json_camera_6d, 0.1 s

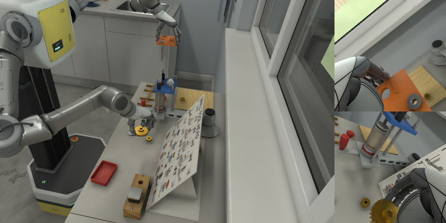R -110 77 1019, -5 78 62, 81 -33 48, 51, tips 13 15 134, 26 83 135, 7 83 135, -11 47 60. L 1 -372 1257, -6 79 61, -98 -16 11, 91, tips 10 2 134, 25 -106 136, 7 -104 136, -11 -105 131. Base. Camera 816, 5 -79 -61
{"right": {"position": [-0.110, 0.077, 1.019], "rotation": [-0.579, -0.527, 0.622, 0.814, -0.330, 0.478], "gripper": 0.051, "thumb": [0.013, 0.015, 0.134], "index": [0.026, 0.083, 0.135], "middle": [0.007, 0.083, 0.135], "ring": [-0.011, 0.047, 0.060]}, "left": {"position": [0.001, -0.372, 1.257], "rotation": [-0.184, 0.595, -0.783, -0.981, -0.156, 0.112], "gripper": 0.091, "thumb": [0.010, 0.002, 0.134], "index": [0.025, -0.106, 0.136], "middle": [0.007, -0.104, 0.136], "ring": [-0.011, -0.105, 0.131]}, "base": [0.000, 0.000, 0.000]}

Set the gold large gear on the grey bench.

{"right": {"position": [-0.116, 0.114, 1.043], "rotation": [-0.574, -0.527, 0.627, 0.818, -0.331, 0.471], "gripper": 0.037, "thumb": [0.014, 0.036, 0.130], "index": [0.024, 0.073, 0.134], "middle": [0.007, 0.073, 0.133], "ring": [-0.011, 0.046, 0.061]}, "left": {"position": [0.001, -0.372, 1.257], "rotation": [-0.184, 0.596, -0.782, -0.981, -0.156, 0.112], "gripper": 0.076, "thumb": [0.007, -0.021, 0.135], "index": [0.024, -0.097, 0.138], "middle": [0.007, -0.097, 0.136], "ring": [-0.011, -0.101, 0.132]}, "base": [0.000, 0.000, 0.000]}
